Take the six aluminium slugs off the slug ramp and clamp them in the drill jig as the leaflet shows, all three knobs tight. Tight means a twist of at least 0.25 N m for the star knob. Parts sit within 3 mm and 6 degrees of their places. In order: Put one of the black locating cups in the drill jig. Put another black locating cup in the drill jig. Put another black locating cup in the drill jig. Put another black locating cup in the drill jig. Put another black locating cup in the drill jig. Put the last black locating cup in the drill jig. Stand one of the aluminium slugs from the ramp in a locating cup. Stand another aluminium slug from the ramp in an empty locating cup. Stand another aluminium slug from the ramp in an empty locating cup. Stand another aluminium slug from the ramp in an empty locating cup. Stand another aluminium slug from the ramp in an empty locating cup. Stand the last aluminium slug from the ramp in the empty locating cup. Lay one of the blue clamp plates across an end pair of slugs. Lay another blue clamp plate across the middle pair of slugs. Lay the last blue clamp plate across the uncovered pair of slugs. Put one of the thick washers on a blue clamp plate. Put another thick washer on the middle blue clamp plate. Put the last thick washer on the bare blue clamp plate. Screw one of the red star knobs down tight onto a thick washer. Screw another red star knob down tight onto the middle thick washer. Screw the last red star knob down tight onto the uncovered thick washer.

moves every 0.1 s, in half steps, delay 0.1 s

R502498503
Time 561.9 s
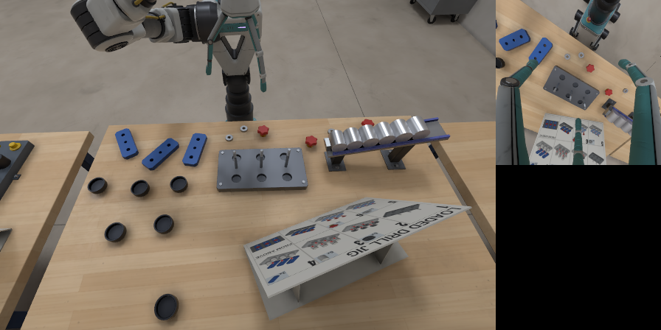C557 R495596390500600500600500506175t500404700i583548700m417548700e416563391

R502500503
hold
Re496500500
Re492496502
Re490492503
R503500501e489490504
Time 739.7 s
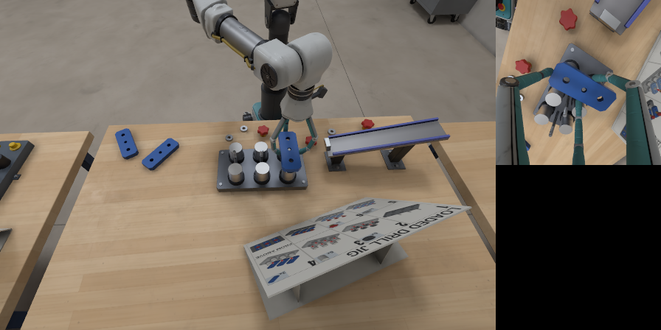C557 R528643357499600499505500400079t500436700i532520700m470519700e471566426

R502528503498496501500t499505501
R501518502498494501500t499505500
R502510503497500499500t499505500
R502506503500510500500t499505500
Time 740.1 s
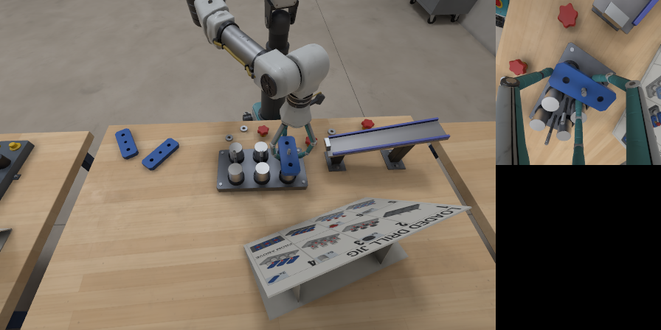C557 R529647357499600499507499400079t500436700i532520700m470518700e472567426

R502504503500508500500t499505500
R503502505500502500500t499505500
Rt499505500
Rt499505500
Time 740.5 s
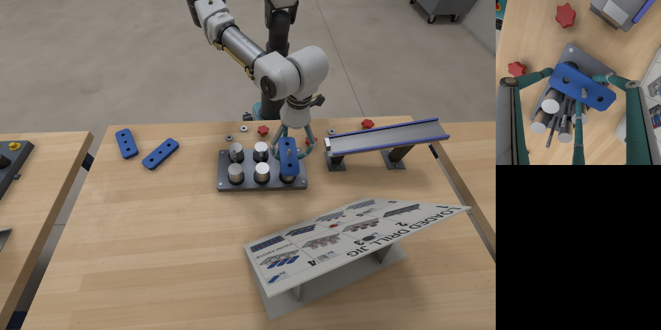C557 R529648357499600499504499400079t500437700i532520700m469519700e472568426

R502498503500498500500t499505500
Rt499505501
Rt499505501
Rt499505500
Rt500492500i507505500m491505500
Rt500490500i512507501m488507501
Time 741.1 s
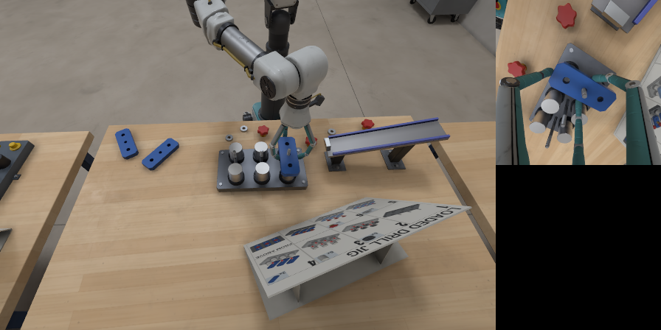C557 R529648357500600499505499400081t500435701i532521700m468519700e471568427

Rt500490500i513507501m487508501
R502500503t500492500i511505500m490505500
Rt500492499i502499499m498500499
Rt500491499i498497499m502498499
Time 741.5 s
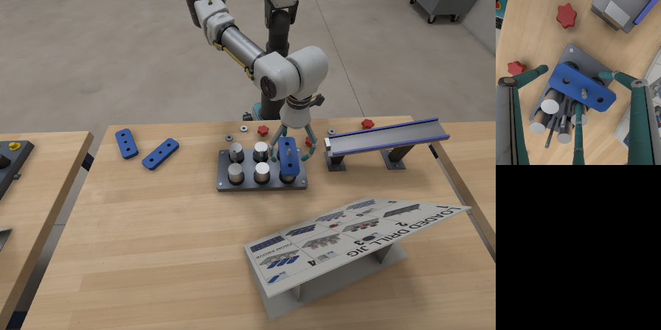C557 R529648357500600499505499400110t500422700i546528700m455527700e472568427

hold
hold
R499496503t500499500i499499500
hold
hold
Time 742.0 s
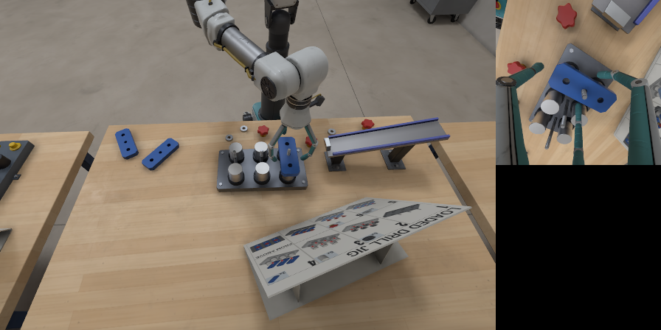C557 R529648357499600499505499400110t500415700i543525700m457525699e472568427

hold
R499472505
R491446505
R473418506500504500500
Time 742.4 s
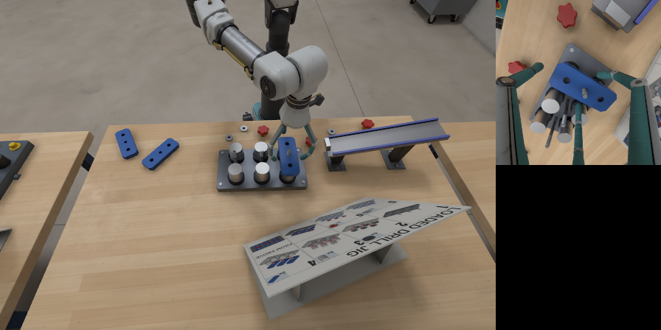C557 R528646357499600499505499400110t500415700i543525700m457525699e471567427

R448404507500508500500
R415404512500514500500
R384418519500518500500
R361442527500522500500
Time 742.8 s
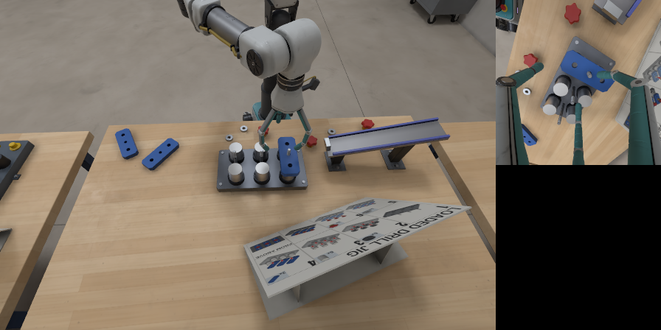C557 R517632358500600499499499400110t500415700i543525700m457525699e460561428

R347468531502524499500
R339490529502528499500
R331506528503530501500
R329518528501532502500
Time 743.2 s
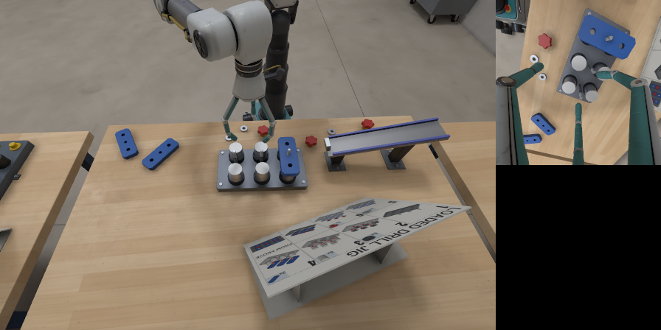C557 R496629361500600499487499401110t500415700i543525700m457525699e446559434

R330526529501532502500
R332534530500532500500
R335538531500532500500
R336538528500532500500
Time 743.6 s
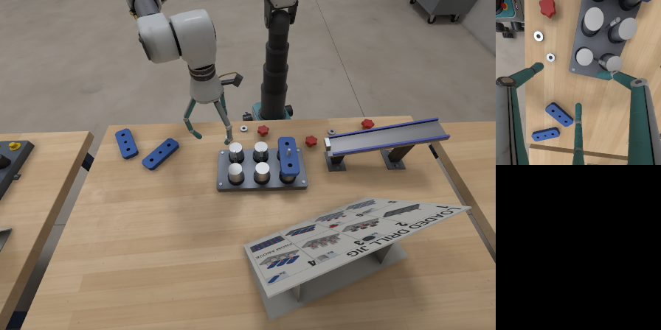C557 R466634365500600499468499405110t500415700i543525700m457525699e426561447

R335538526500532500500
R339542522500530500500
R344550521500530500500
R352558523500526500500
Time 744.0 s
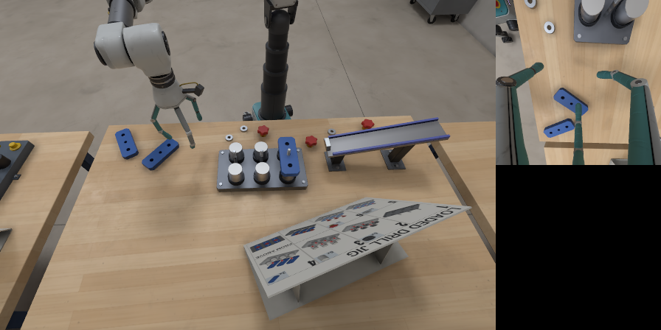C557 R440641368500600500453500412110t500415700i543525700m457525699e417563456

R362562525500524500500
R382568527500518500500
R406570525500514500500
R438570520
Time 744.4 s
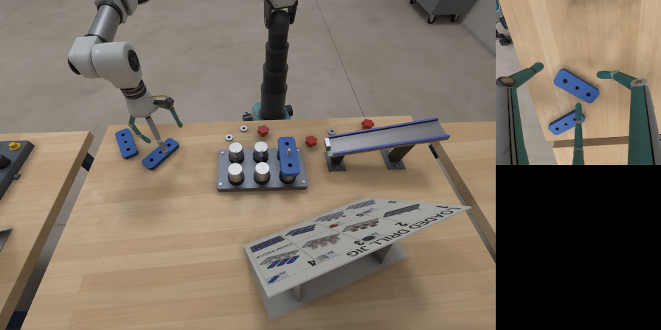C557 R420652371501600500443501418110t500415700i543525700m457525699e413565461

R466562513
R486542508499502503500
hold
hold
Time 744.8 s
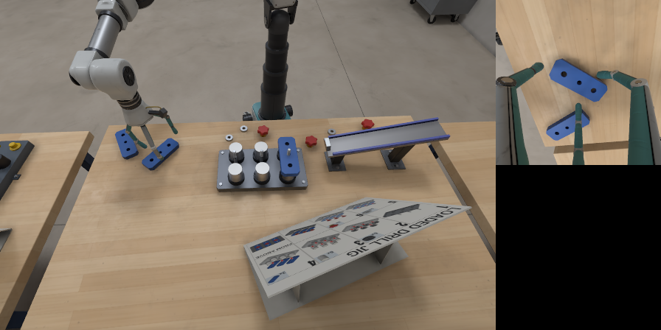C557 R415660373500600500441500419110t500415700i543525700m457525699e413568461

hold
hold
R500518500500502500500
R498538497
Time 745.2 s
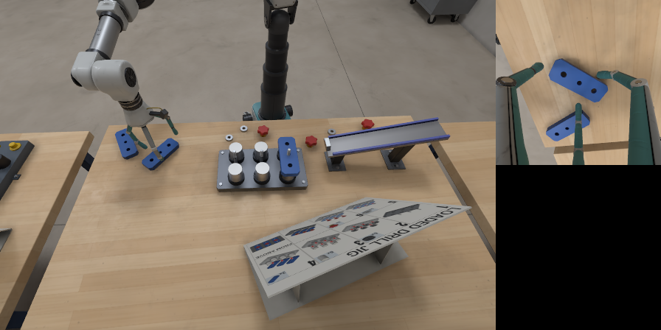C557 R415661373500600500441500419110t500415700i543525700m457525699e413568461

R498548497e522520478
R501542497500502500500
R500524500
hold
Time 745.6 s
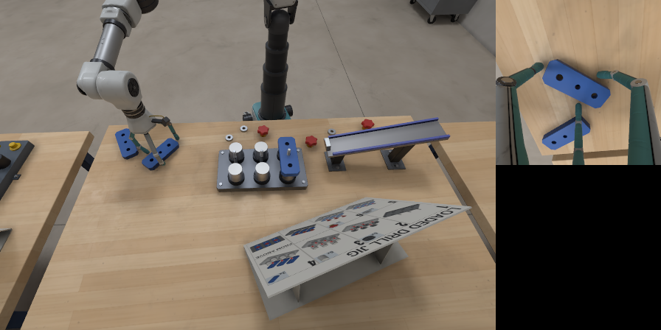C557 R415668372500600501440500420110t500415700i543525700m457525699e416570459

R502502503
hold
hold
Rt500505500i495497500m505497500
R502496503500502500500t500511500i490494500m510494500
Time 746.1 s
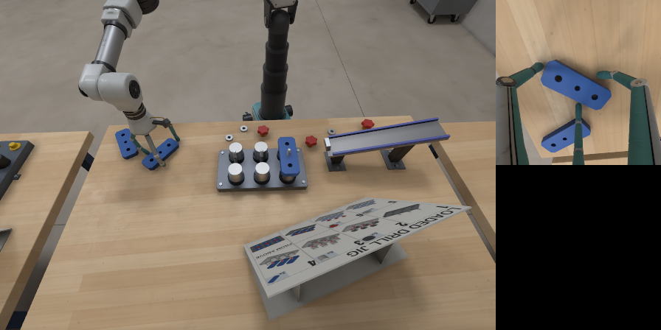C557 R415668372500600500440500420107t500417700i542524699m459524699e416570459

Rt500511500i490494500m510494500
R500496504500500500500t500499500i490494500m510494500
Ri490494500m505497500
R499496503500500500500t500505500i495498499m504497499
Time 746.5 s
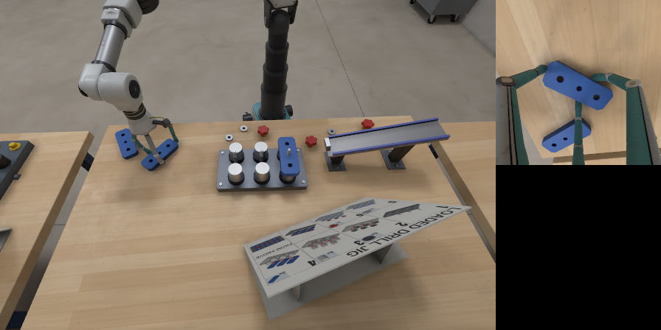C557 R415668372500600500440500420090t500421700i533518700m467518700e415570459

Rt500518501i485492496m515492496
R502496503500500500500t500525501i475487493m526486493
Rt500525501i471485491m529485491
Rt500519500i470486491m530486491
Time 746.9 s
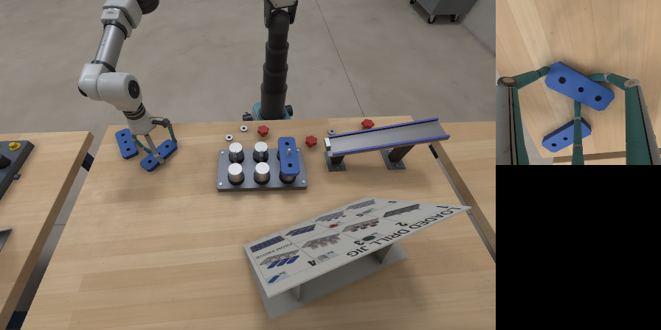C557 R415668372500600500440500420078t500434700i531514699m468515699e416570459

Rt500515500i469488491m532488491
R502492503i468489491
R502480503i468490491m532489491
R500464504
R502440503i468491491m531490491
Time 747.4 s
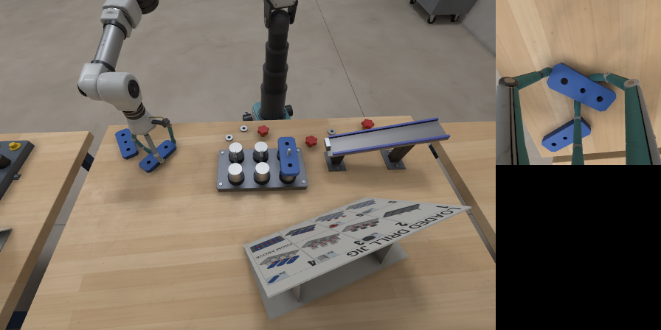C557 R415667372500600500440500420077t500435700i531515699m468516699e415570460

R502426503t500513501i468492492m531491492
R502434503
Ri468492492m532492492
hold
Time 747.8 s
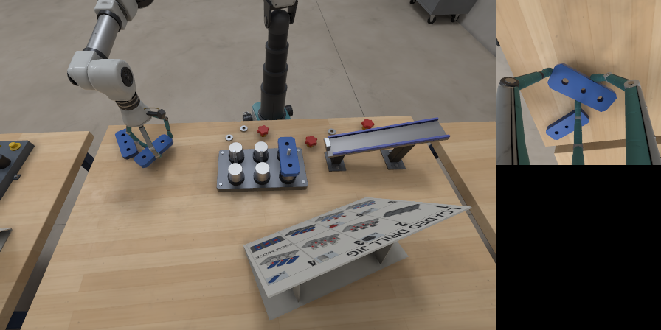C557 R414658372500600500440500420077t500437700i531517699m468518699e413566461

R504490502t500511500i467492491
Rt500510500i467493491m533491491
Rm532492491
Rt500509500i468493491
Rt500508500m533492491
R519486501498498501500i468493491m533492491
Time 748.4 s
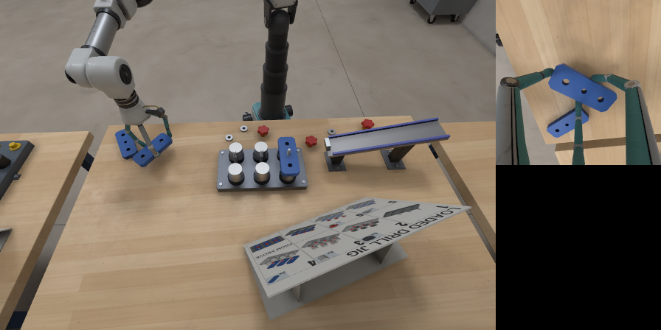C557 R415657372500600500440500420077t500438700i531519699m468519699e413566461

R550474494498494501500t500507500i468494491
R586456489498486501500i467494491m533493491
R621442485500480500500t500506500
R641436483500476500500t500505500m534493491
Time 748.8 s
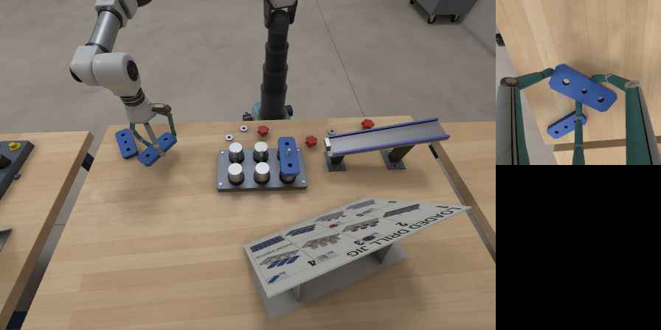C557 R425653370500600500444500417077t500438700i531519699m468520699e414565459

R651432482500472500500m534493491
R653434481500468500500
R655432480500464500500
R653432476500464500500
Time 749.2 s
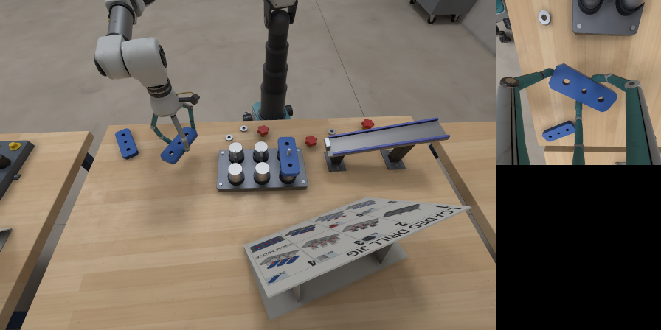C557 R448643367500600500459500409078t500438700i531519699m468520699e420564453

R653434474500462500500
R653436474498462501500e572482437
R654442478498462501500e574480441
R654444482498464501500
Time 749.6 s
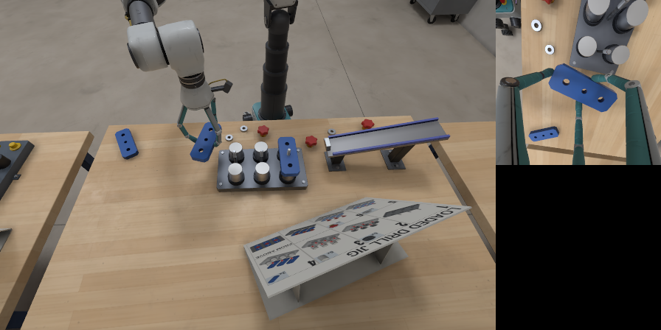C557 R472634363500600500478500402078t500438700i531519699m468520699e431561443

R658446482498468501500
R655456480500472500500
R645472479500476500500
R618494480500480500500
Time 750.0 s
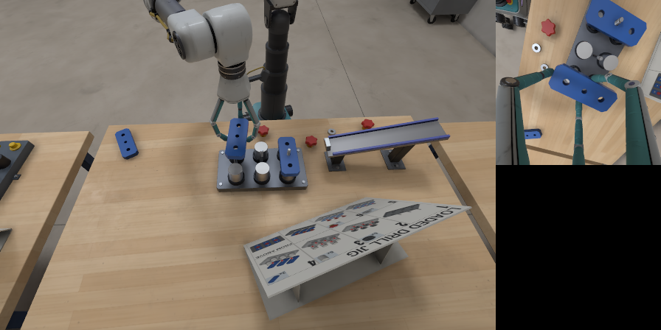C557 R496628359500600500494500400077t500438700i531519699m468520699e446559434

R586518485497486499500
R553534492
R529542497497496499500
R513534502
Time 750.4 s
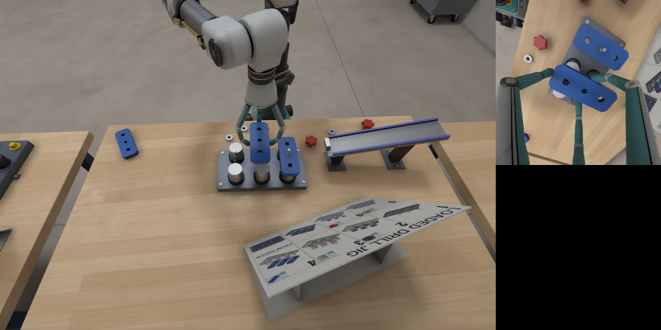C557 R507632357500600499500499400077t500438700i531519699m468520699e454560431

R506520503
hold
R502498503
hold
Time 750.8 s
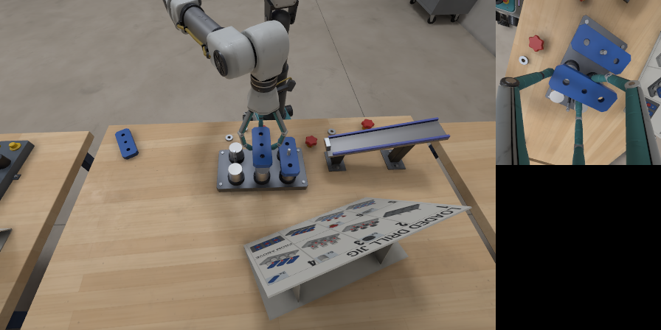C557 R508635357500600499501499400077t500438700i531519699m468520699e454562431

hold
R502502503
R504508502
R504512502
R504514502
R502512503
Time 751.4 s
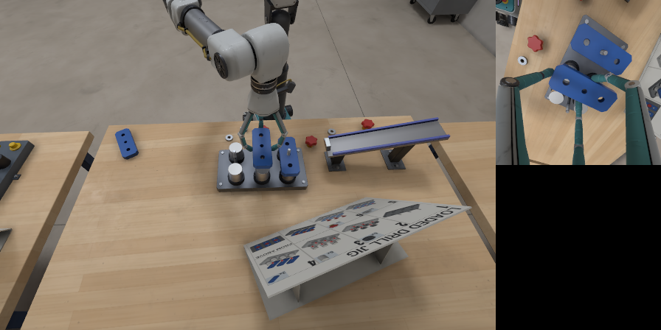C557 R508637357500600499501499400077t500438700i531519699m468520699e455563431

R502510503
hold
hold
hold
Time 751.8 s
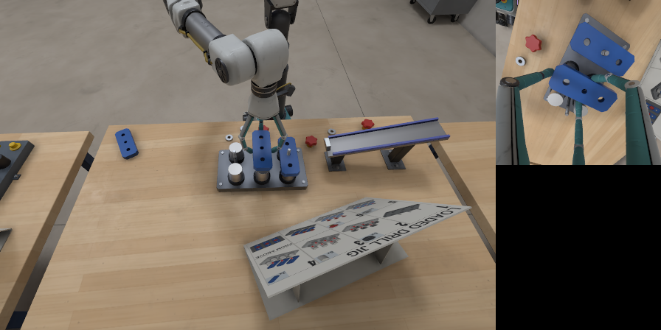C557 R508639357500600499501499400077t500438700i531519699m468520699e455564431

R502496503
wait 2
R502510503
R502526503
R502536503
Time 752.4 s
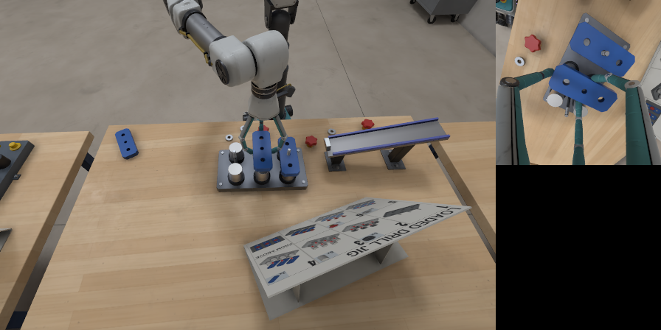C557 R508641357500600499501499400077t500438700i531519699m468520699e455564431

R501536502
R501528502500496500500
R499520503498494501500
R502512503498500501500
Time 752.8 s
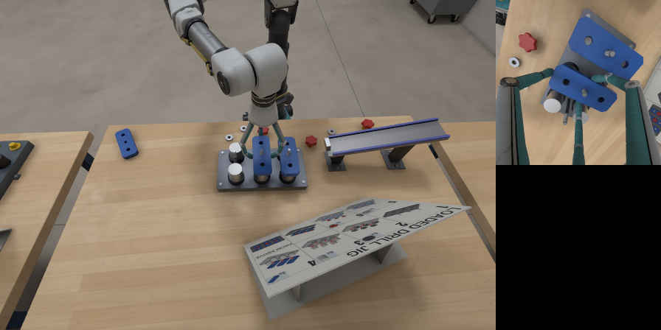C557 R508647357500600499502499400077t500438700i531519699m468520699e456567431

R502504503498510501500
R502500503500508500500
R502496503500502500500
R501494502500496500500
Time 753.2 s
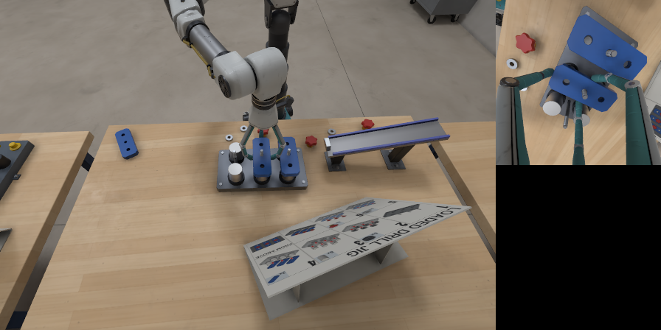C557 R508648357500600499499499400077t500438700i531519699m468520699e456568431

hold
hold
hold
hold
Rt500490500i511507501m489507501
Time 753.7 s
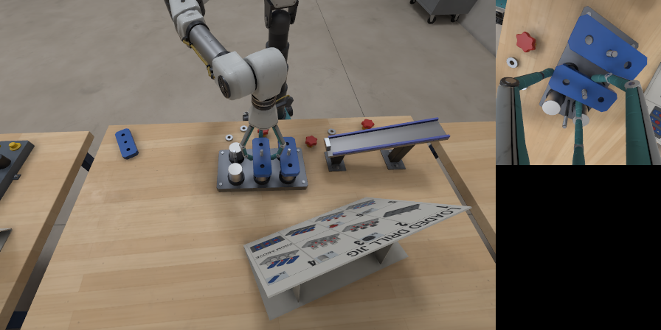C557 R508648357500600499501499400077t500438700i531519699m468520699e456568431

Rt500488499i513507501m487507501
Rt500487499i513508501m487508501
R500500504t500492500i509504499m492504499
Rt500495500i501500499m499499499
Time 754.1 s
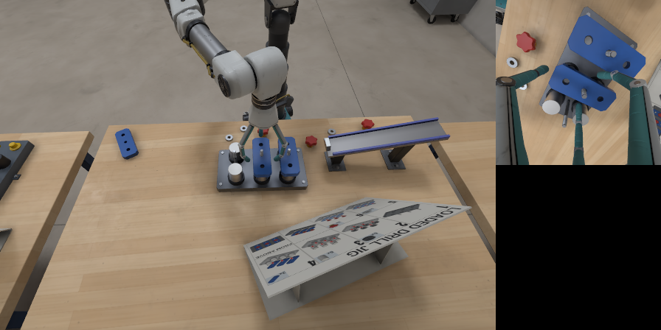C557 R508648357500600499501499400109t500423699i545527700m455528700e456567431

Rt500495500i498498499m502497499
Rt500494500m503497500
Rt500495500
Rt500497500i499499500
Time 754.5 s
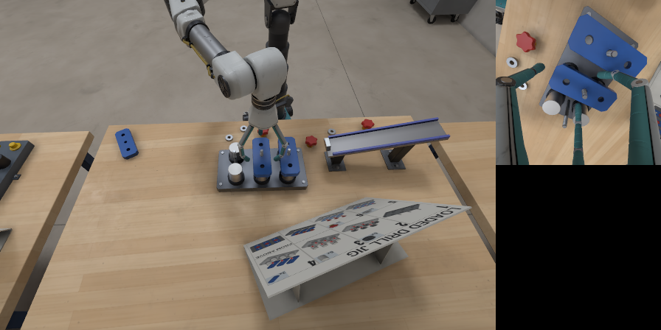C557 R508648357500600499501499400110t500415699i543525699m457525700e456568431

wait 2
R498468504
R490440506500502500500
R468410512500512500500
R439400522500524500500
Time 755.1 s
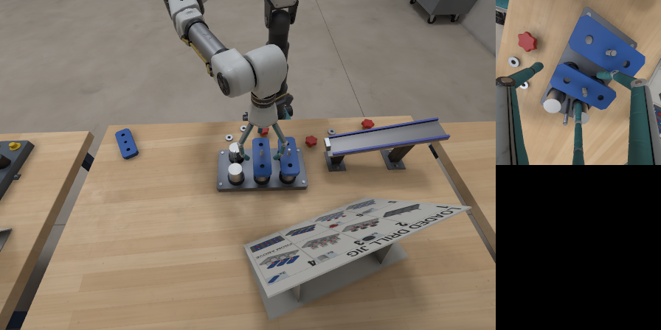C557 R507643357500600499501499400110t500415699i542525699m457525700e454565431

R400408530500544500500
R366428536500562500500
R343454540502576499500
R334476541502586499500
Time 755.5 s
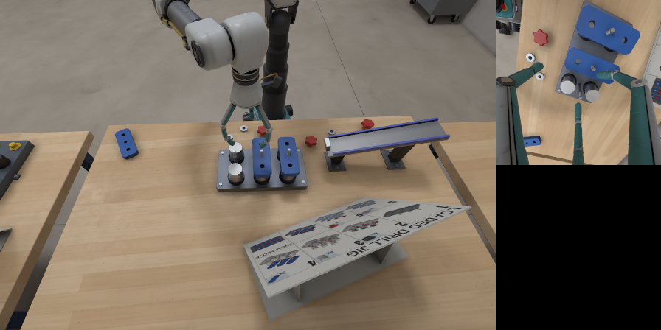C557 R491630361500600498477498403110t500415699i542525699m457524700e439560438

R336496540502594499500
R340508539500600500500
R345518539500604500500
R346524538500606500500
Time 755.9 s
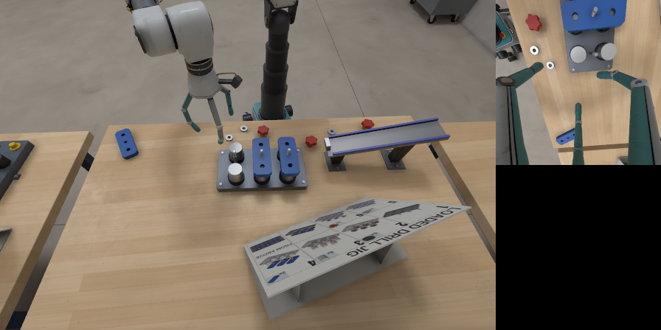C557 R465630366500600499433499426110t500415699i542525699m457524700e424560449

R348530537500606500500
R350534536500608500500
R352536535500608500500
R353538534500608500500
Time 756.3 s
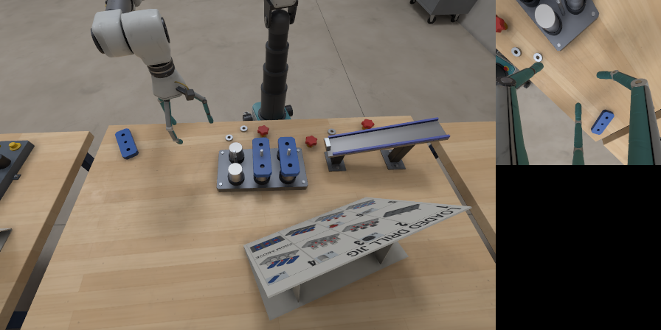C557 R441635371500600499403500475110t500415699i542525699m457524700e414561459

R355538538500606500500
R356536539500606500500
R353538546500602500500
R348542549500598500500
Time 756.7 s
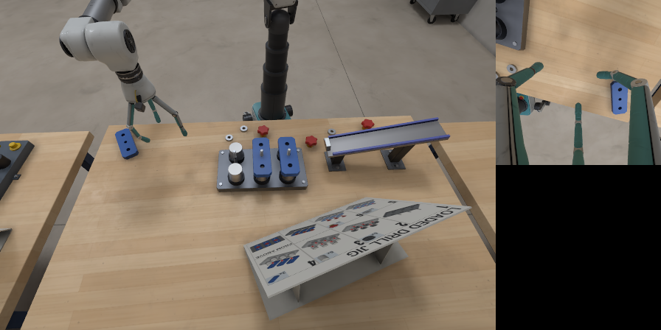C557 R418641376500600500405500532110t500415699i542525699m457524700e408561467

R343548547500592500500
R342552543500584500500
R356552535498570501500
R376550530499556503500
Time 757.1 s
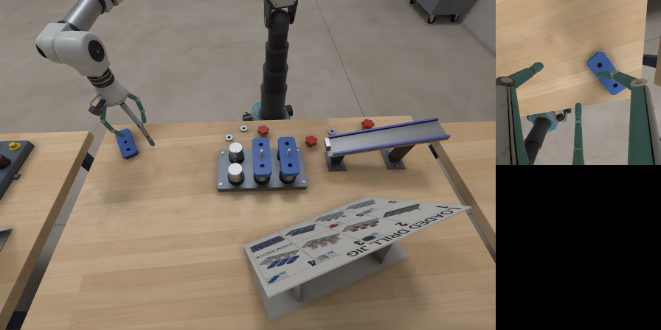C557 R394649383501600500432500573110t500415699i542525699m457524700e406563471

R411552522499538503500
R443550517499522503500
R472538512
hold
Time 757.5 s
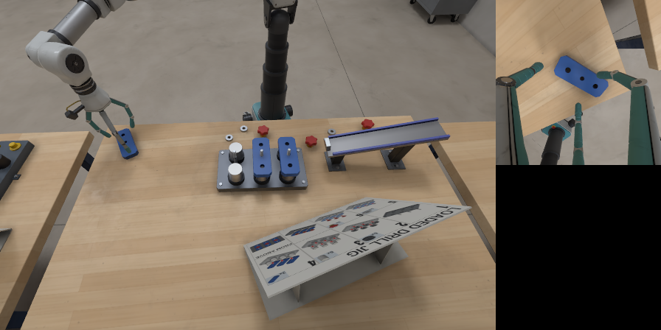C557 R379658385500600500449500586110t500415699i542525699m457524700e407566469

hold
hold
hold
R504518502500502500500
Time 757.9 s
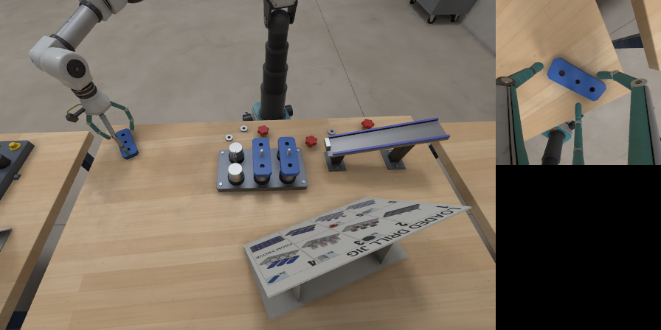C557 R378660386500600500449500586110t500415699i542525699m457524700e407566470

R505538501
R507548500
R507544500
R505526501
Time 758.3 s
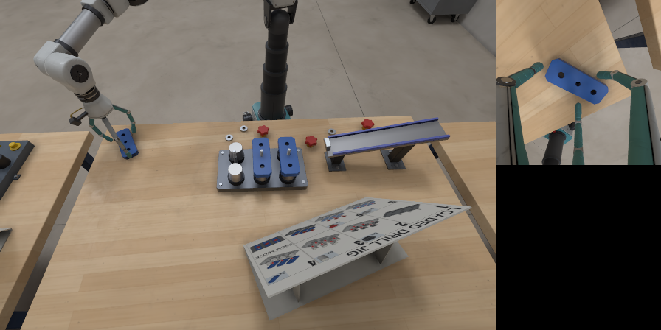C557 R378665385500600500450500586110t500415699i542525699m457524700e409569468

hold
hold
hold
hold
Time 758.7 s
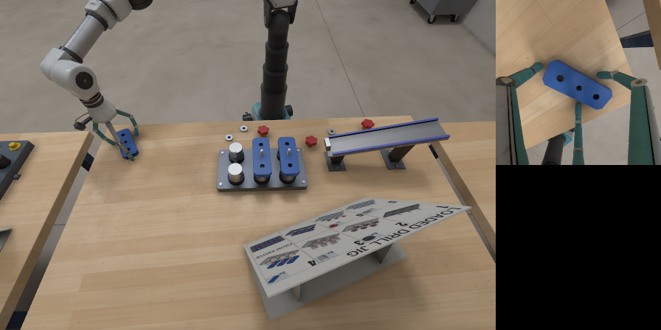C557 R378668385500600500450500587110t500415699i542525699m457524700e409570467

Rt500503500i498498500m502499500
R502496503500502500500t500508500i493495500m507496500
Rt500512500i490494500m510494500
R502494503500500500500t500512500i490494500m510494500
Rt500506500i490494500m511494500
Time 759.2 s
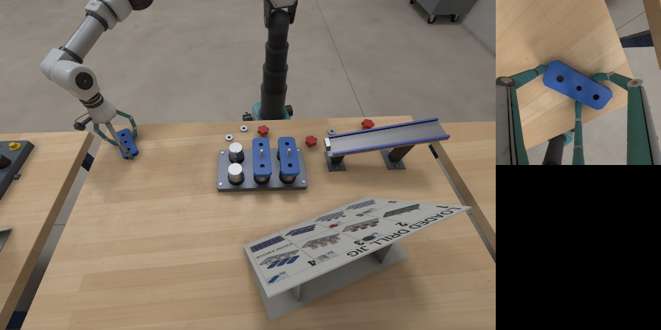C557 R378668385500600500450500587088t500426699i533519699m467519700e410571467

R503494505500500500500t500501501i498500500m502499500
R504494507t500509501i488494497m512494497
Rt500520501i478489494m523488493
Rt500526500i471485491m530484491
R503494505t500522500i470486491m529486491
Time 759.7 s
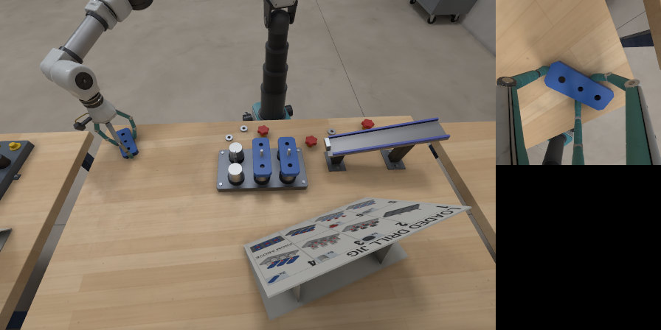C557 R379668385500600500450500587079t500433700i532516699m469516699e409570467

R502494503t500515500i468487491m531488491
R502490503i468488491m532489491
R504478502498498501500i468489491
R504462502i467489491m533490491
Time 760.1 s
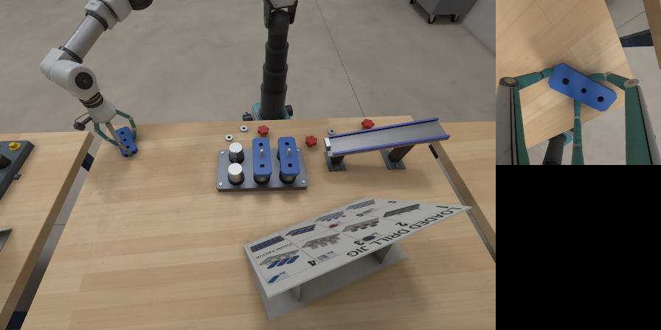C557 R378668385500600501450500587075t500437700i531515699m469515699e409570467

R504440502i467490491m533491491
R506426503i468491491m532492491e495472499
R505436504i468492491m531492491
Ri468493492m531493492
